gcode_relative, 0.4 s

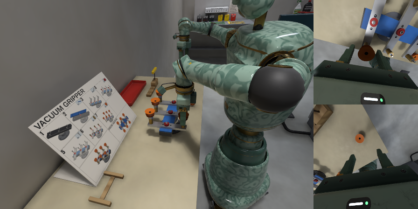R 360 -362 182, 0 0 -100, -57 -82 0, 64. L 412 236 140, 0 0 -100, -14 -99 0, 64. Base. Camera 466 777 566, 8 -83 -55, -100 -5 -7

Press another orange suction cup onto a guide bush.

T2 G91 G1 X-3.0 Y-2.6 Z27.6
